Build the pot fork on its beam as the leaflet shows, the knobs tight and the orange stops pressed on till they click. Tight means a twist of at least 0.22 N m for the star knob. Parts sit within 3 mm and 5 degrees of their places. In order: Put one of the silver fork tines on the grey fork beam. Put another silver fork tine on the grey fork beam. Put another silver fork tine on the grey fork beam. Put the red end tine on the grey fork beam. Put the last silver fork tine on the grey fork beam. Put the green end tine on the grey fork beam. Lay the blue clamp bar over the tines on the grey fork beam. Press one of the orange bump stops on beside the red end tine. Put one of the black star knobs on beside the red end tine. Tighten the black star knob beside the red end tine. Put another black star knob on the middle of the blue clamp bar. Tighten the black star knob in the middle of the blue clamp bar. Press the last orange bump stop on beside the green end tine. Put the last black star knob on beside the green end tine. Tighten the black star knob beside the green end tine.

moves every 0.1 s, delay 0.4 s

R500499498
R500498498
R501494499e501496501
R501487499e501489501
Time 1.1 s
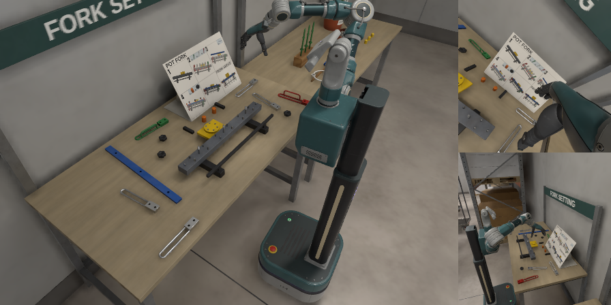C545 R526685604500600500415500552096t515488623i521606624m504606625r487607622l472604602e630643596

R500481498e501483501
R500477498e500481501
R500474498e500480500
R500477498e501481501
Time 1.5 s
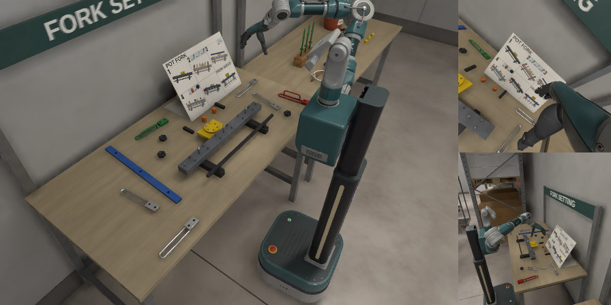C545 R526683604500600500415500552096t515488623i521606624m504606625r487607622l472604602e630642596

R500478498e501481501
R501480499e501481501
R501479499e501481501
R500478498e501481501
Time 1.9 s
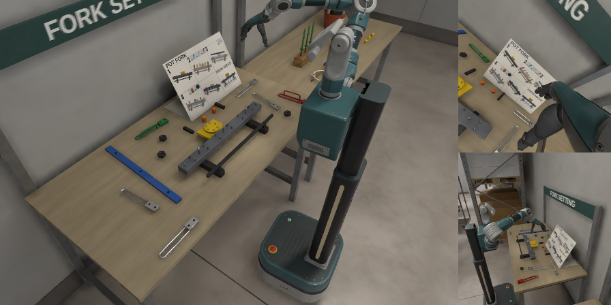C545 R526674604500600500415500552096t515488623i521606624m504606625r487607622l472604602e630633596

R500479498e501481502
R500480498e501480502
R501478498e501480501
R501477498e501481501
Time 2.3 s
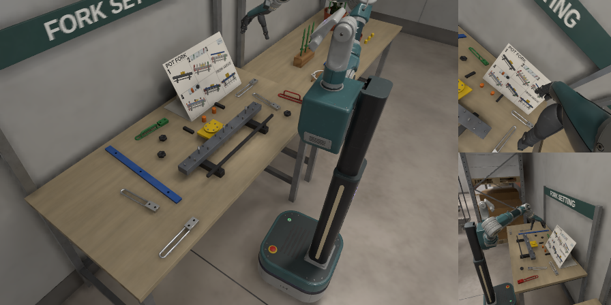C545 R526665604500600500415500552096t515488623i521606624m504606625r487607622l472604602e630625596

R500478498e501481501
R500480498e501481501
R500481498e501481501
R501480498e501481502
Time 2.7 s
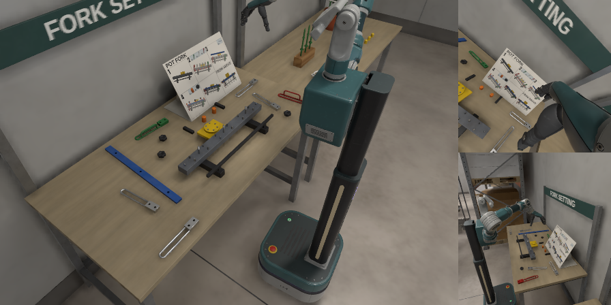C545 R526656604500600500415500552096t515488623i521606624m504606625r487607622l472604602e630616596

R501480499e501481502
R500484499e501482503
R500490498e501489502
hold
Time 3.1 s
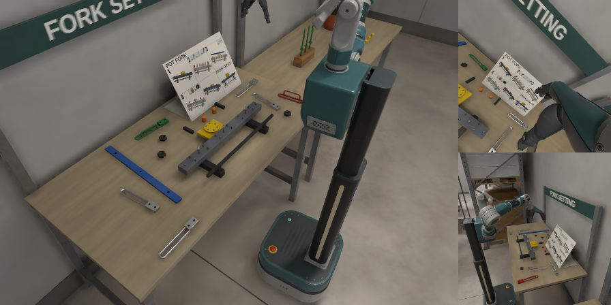C545 R526647604500600500415500552096t515488623i521606624m504606625r487607622l472604602e630607596

hold
hold
hold
hold
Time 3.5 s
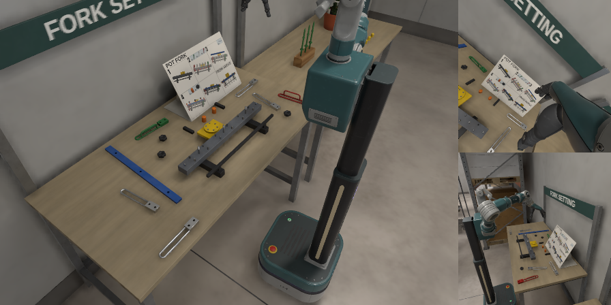C545 R526642604500600500415500552096t515488623i521606624m504606625r487607622l472604602e630599596

hold
Rr500497501
Ri501500500m501500500r500476499l501488505
Ri502500500m502500500r501442481l505457504
Rr502440455l507437481
Ri502500500r502462451l505450456
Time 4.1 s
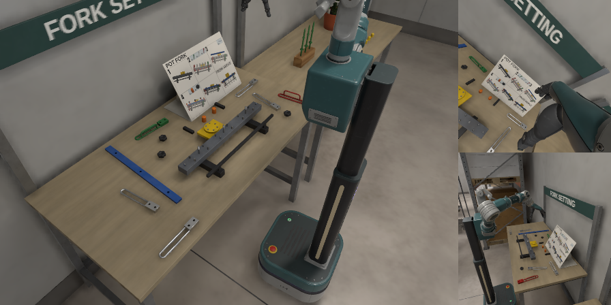C545 R526642604500600500415500552096t515488623i521606624m504606625r487607622l472604602e630599596

Rr501489467l503478458
Rr501499488
Rl500501492
Rr501500498l500501496e501498499
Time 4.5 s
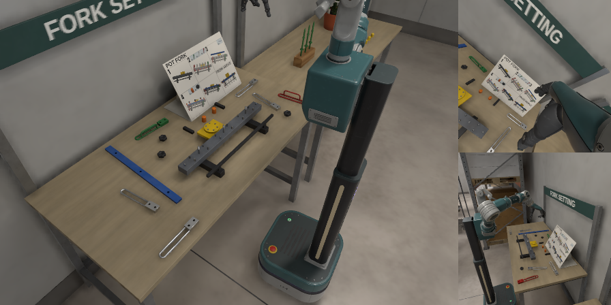C545 R526642604500600500415500552096t515488623i523605624m506606625r489543591l477548597e630599596

Rr500500498e502490490
Rr500501496l500500498e502483481
Re501480476
Rr500500498e500480476
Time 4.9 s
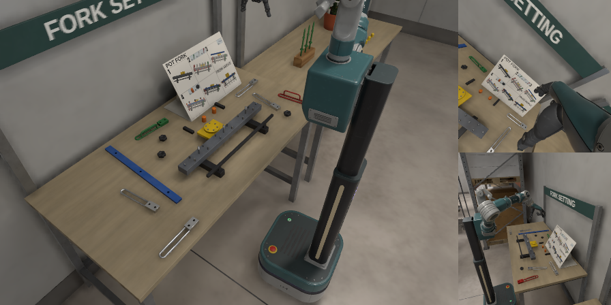C545 R526642604500600500415500552096t515488623i524605624m506606625r490540570l479539562e630599596

Re499485480
hold
hold
hold
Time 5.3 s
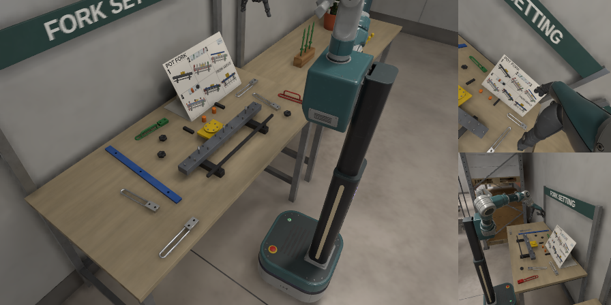C545 R526642604500600500415500552096t515488623i524605624m506606625r490541566l478539559e630593589

hold
hold
R501499498
R503500501
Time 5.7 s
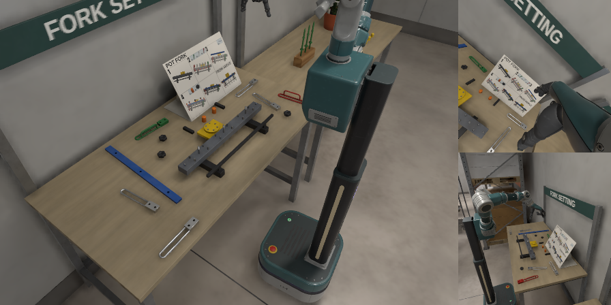C545 R526642604500600500415500552096t515488623i524605624m506606625r490540566l478539559e629588584

R508501507501499499500e506503502
R515502513502498498500e511506503
R522504519502498497500e515510506
R528507523502497495500e519515509
